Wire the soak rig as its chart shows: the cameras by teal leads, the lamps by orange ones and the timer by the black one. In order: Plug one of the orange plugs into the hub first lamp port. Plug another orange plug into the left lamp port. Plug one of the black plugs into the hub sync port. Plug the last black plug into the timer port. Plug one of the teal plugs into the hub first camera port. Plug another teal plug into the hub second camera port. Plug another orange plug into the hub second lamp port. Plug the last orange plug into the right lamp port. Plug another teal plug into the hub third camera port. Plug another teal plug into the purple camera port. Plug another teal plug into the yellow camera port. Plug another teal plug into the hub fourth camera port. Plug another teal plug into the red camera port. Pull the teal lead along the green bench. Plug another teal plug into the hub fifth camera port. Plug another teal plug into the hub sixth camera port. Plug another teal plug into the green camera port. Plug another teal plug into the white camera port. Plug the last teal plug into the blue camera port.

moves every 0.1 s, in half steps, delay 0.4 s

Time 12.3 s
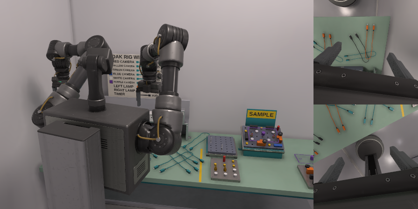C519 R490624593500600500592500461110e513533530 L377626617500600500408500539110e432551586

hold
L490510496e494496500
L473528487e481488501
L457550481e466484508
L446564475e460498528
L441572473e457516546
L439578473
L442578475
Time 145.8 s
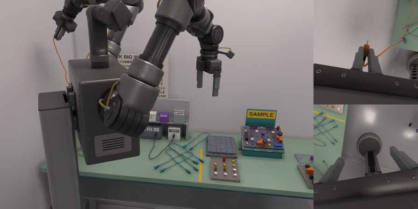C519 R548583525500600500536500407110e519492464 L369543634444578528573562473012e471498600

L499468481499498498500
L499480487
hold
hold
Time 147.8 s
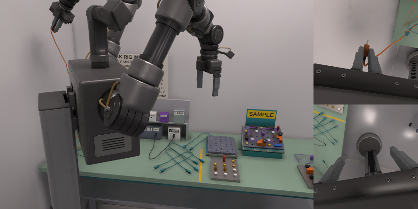C519 R548583525500600500536500407110e519492464 L368534629444579526574561473012e469495595

hold
hold
hold
hold
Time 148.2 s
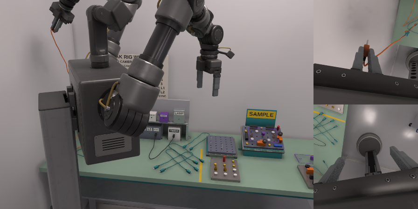C519 R548583525500600500536500407110e519492464 L368534629444579526574561473012e469495595

hold
hold
hold
hold
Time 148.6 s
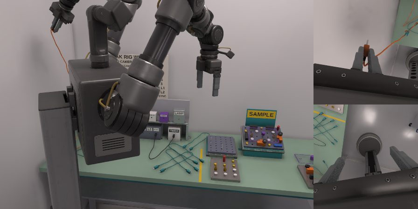C519 R548583525500600500536500407110e519492464 L368534629444579526574561473012e469495595

hold
hold
hold
hold
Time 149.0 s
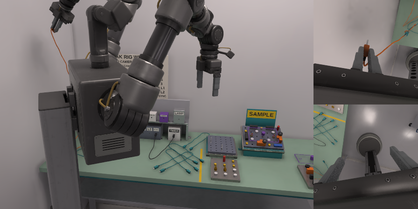C519 R548583525500600500536500407110e519492464 L368534629444579526574561473012e469495595

hold
hold
hold
hold
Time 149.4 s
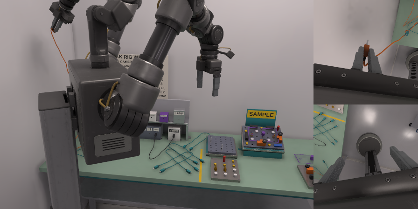C519 R548583525500600500536500407110e519492464 L368534629444579526574561473012e469495595

hold
hold
hold
hold
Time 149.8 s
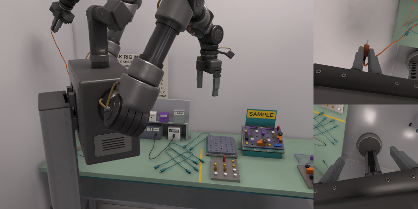C519 R548583525500600500536500407110e519492464 L368534629444579526574561473012e469495595

hold
hold
hold
hold
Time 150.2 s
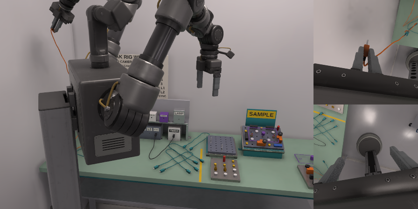C519 R548583525500600500536500407110e519492464 L368534629444579526574561473012e469495595

hold
hold
hold
hold
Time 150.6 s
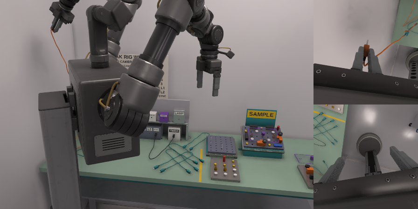C519 R548583525500600500536500407110e519492464 L368534629444579526574561473012e469495595

hold
hold
hold
hold
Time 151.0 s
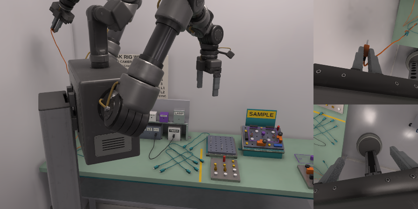C519 R548583525500600500536500407110e519492464 L368534629444579526574561473012e469495595

hold
hold
hold
hold
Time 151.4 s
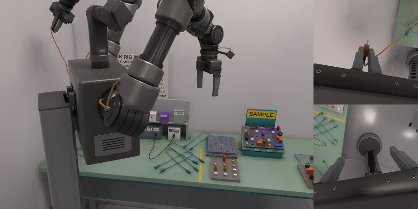C519 R548583525500600500536500407110e519492464 L368534629444579526574561473012e469495595

hold
hold
hold
hold
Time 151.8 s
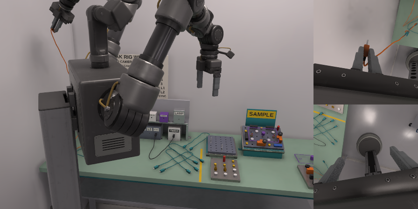C519 R548583525500600500536500407110e519492464 L368534629444579526574561473012e469495595

hold
hold
hold
hold
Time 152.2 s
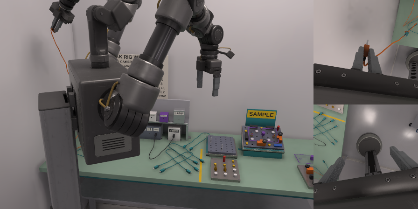C519 R548583525500600500536500407110e519492464 L368534629444579526574561473012e469495595

hold
hold
hold
L499488492
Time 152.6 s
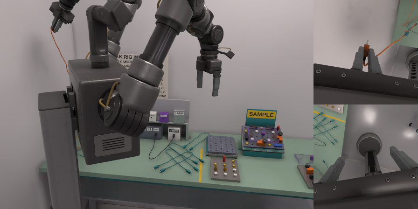C519 R548583525500600500536500407110e519492464 L368534629444579526574561473012e469495595

L498476486
L499468481
L496468480
L496468480
L497468482
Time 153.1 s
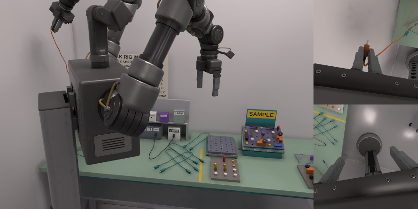C519 R548583525500600500536500407110e519492464 L368532628444579526574561473012e469494593

L497468482
L497472482
L499482487
hold
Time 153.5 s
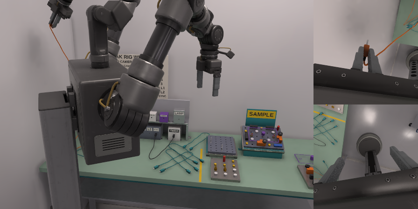C519 R548583525500600500536500407110e519492464 L368526624444579526574561473012e468492590

hold
hold
hold
hold
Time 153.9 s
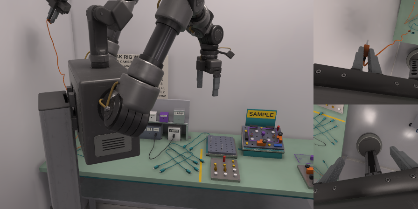C519 R548583525500600500536500407110e519492464 L367522621444579526574561473012e467490587

hold
hold
hold
hold
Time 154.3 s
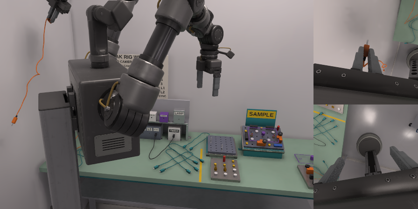C519 R548583525500600500536500407110e519492464 L367522622444579526574561473012e467490587

hold
hold
hold
hold
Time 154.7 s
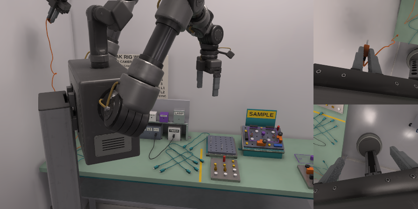C519 R548583525500600500536500407110e519492464 L367522622444579526574561473012e467490587

hold
hold
hold
hold
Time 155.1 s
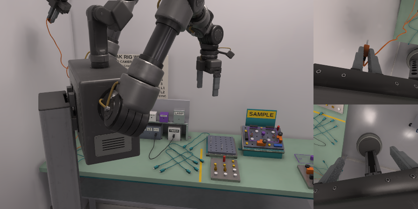C519 R548583525500600500536500407110e519492464 L367522622444579526574561473012e467490587

hold
hold
hold
hold
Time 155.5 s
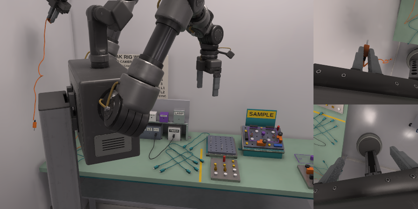C519 R548583525500600500536500407110e519492464 L367522622444579526574561473012e467490587

hold
hold
hold
hold
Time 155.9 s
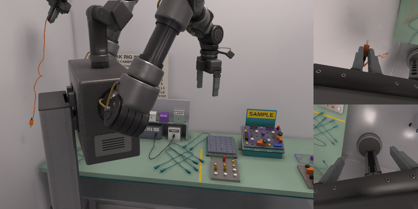C519 R548583525500600500536500407110e519492464 L367522622444579526574561473012e467490587

hold
hold
hold
hold
